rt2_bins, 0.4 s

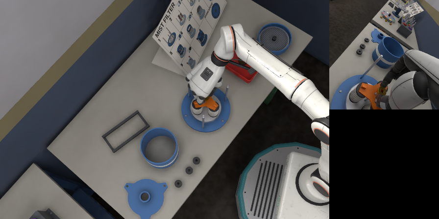R 573 -173 1008, 0 0 -100, 50 87 0, 7, tips 21 47 176, 22 87 178, 9 63 89, -14 60 80, -31 59 72. Camera 474 298 2308, 18 -27 -95, -95 -29 -9

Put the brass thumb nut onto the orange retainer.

0 129 128 125 128 128 128 255 128 127 129 128 128 128 128 129 128 128 128 128 128 128 128
